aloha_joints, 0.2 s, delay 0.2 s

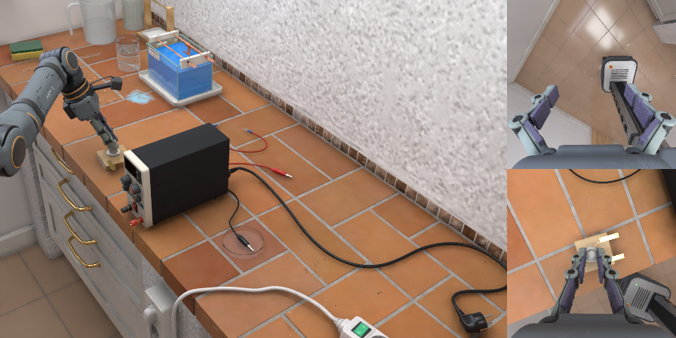R joints 59 -2 36 -24 -88 70, 700 -282 58, 14 -38 -91, -93 -36 0, 18. L joints -2 134 119 129 -69 22, 402 338 267, 0 0 -100, 0 -100 0, 106. Torso joints 729. Camera -479 -742 908, 80 7 -60, 13 -99 5
[-0.029, 2.333, 2.080, 2.253, -1.201, 0.388, 1.00, 1.037, -0.036, 0.634, -0.414, -1.531, 1.222, 0.17, 0.729]

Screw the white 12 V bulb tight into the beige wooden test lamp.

[-0.029, 2.333, 2.079, 2.254, -1.202, 0.387, 1.00, 1.088, -0.039, 0.540, -0.423, -1.514, 1.289, 0.15, 0.729]
